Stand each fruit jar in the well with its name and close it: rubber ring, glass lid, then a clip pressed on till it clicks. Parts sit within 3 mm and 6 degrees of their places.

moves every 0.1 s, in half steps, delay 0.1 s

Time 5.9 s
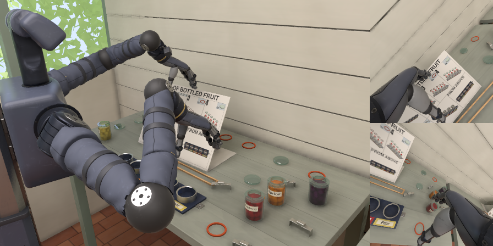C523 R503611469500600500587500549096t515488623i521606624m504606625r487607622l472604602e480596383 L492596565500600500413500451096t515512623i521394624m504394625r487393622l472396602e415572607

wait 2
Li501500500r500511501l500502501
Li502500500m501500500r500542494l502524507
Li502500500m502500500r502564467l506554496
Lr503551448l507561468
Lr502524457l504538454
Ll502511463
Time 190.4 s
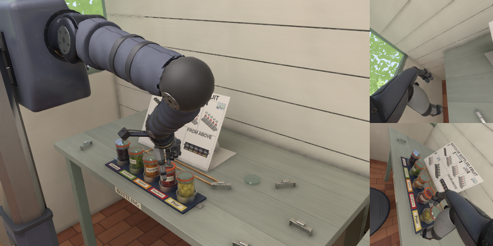C523 R477633478503600501501499600069t515505624i524588625m506589626r490541566l478539559e502540394 L374591626501600501464501407069t516495625i523412625m507411626r490460566l479461560e296521576

hold
hold
hold
hold
hold
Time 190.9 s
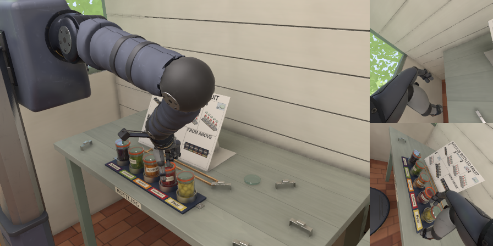C523 R478634479503600500501500600069t515505624i524588625m506589626r490541566l478539559e499540392 L376592627500600500464500407069t516495625i523412625m507411626r490460566l479461560e293521574

hold
hold
hold
hold
R523500510500504500500t500497500i500503500m500503500
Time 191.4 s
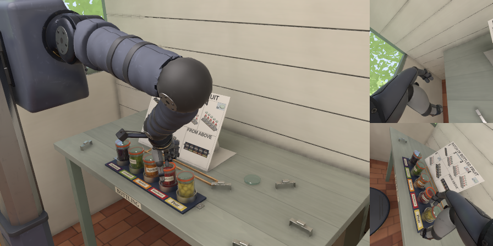C523 R477634478503600500501500600069t515505624i524588625m506589626r490541566l478539559e499540392 L375592627500600500464500407069t516495625i523412625m507411626r490460566l479461560e293521574

R552498521500510500500
R577498534500514500500
R596500542500516500500i500501500
R604502546501518502500
R603502544501518502500
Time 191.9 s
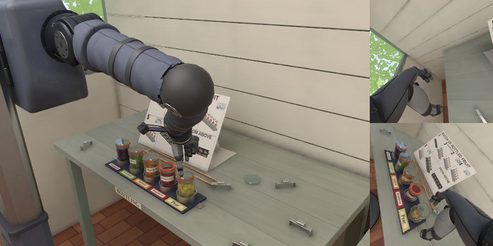C523 R495634486503600500512500599074t515502624i524591625m506592626r490541566l478539559e501543394 L374592626500600500464500407069t516495625i523412625m507411626r490460566l479461560e293521574

R600504544500518500500
R598506545500518500500
R600510544500518500500
R600514544500518500500
R600522544500518500500
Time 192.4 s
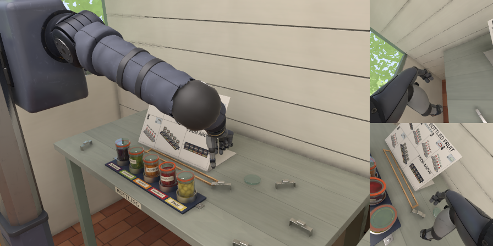C523 R522636499501600499529500596074t515502624i524591625m506592626r490541566l478539559e504553402 L374592626500600500464500407069t516495625i523412625m507411626r490460566l479461560e293521574

R599528542500518500500
R592538540502518499500
R587550537502518499500
R572566530500518500500
R553574522500516500500
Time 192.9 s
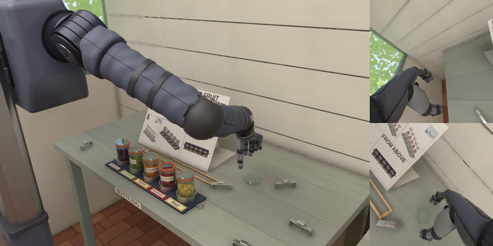C523 R547646510500600500544500590075t515502624i524591625m506592626r490541566l478539559e507566418 L374592626500600500464500407069t516495625i523412625m507411626r490460566l479461560e293521574

R530566512502512499500
R514550505500508497500
R503530498
hold
R499502498
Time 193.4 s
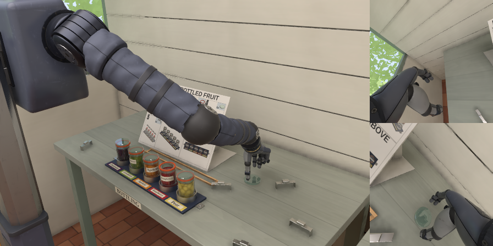C523 R553659513500600500551500586075t515502624i524591625m506592626r490541566l478539559e506575430 L374592626500600500464500407069t516495625i523412625m507411626r490460566l479461560e293521574

R500500500500502500500
hold
hold
R498516501e502502509
R498532501
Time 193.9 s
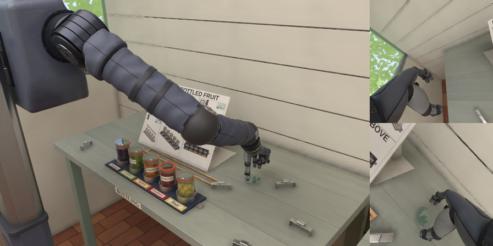C523 R553659513500600500552500586075t515502624i524591625m506592626r490541566l478539559e505575430 L374592626500600500464500407069t516495625i523412625m507411626r490460566l479461560e293521574

R500538500
R501532502
R501520502
R500506500
hold
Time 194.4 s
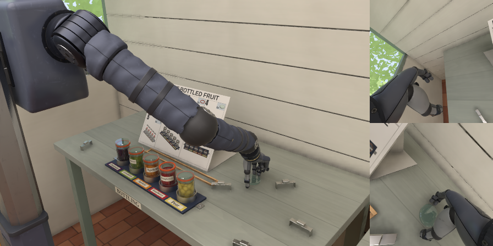C523 R553667513500600500552500586075t515502624i524591625m506592626r490541566l478539559e505578434 L375592626500600500464500407069t516495625i523412625m507411626r490460566l479461560e293521574

Rt500505500i500496500m500496500
Rt500506500i500495500m500495500
Ri500495500
Rt500505500i500495500m500495500
Rt500505500i500495500m500495500
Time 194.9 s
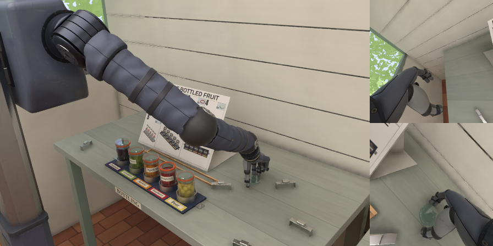C523 R553667513500600500552500586064t515507624i524586625m506587626r490541566l478539559e505578434 L374592626500600500464500407069t516495625i523412625m507411626r490460566l479461560e293521574

Rt500505500i500495500m500495500
Rt500505500i500495500m500495500
Rt500499500i500495500m500495500
Rt500503500i500499500m500499499
Rt501509500i499498500m500498499r500500498l501500499
Rt501515499i499497500m500497499r500500497l501500497
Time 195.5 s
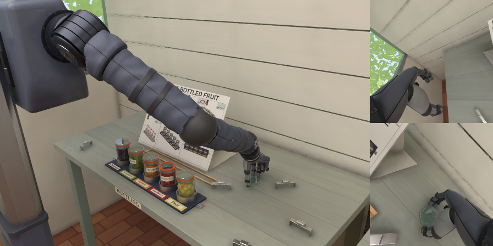C523 R553667513500600500552500586056t515509624i524580625m506581626r490541566l478539559e505578434 L374592626500600500464500407069t516495625i523412625m507411626r490460566l479461560e293521574

Rt501513499m500495499
Ri500493499m500493499r500500497
Rr500500497l500500498
Rl500500498
Rt500512499r500500497l500501498
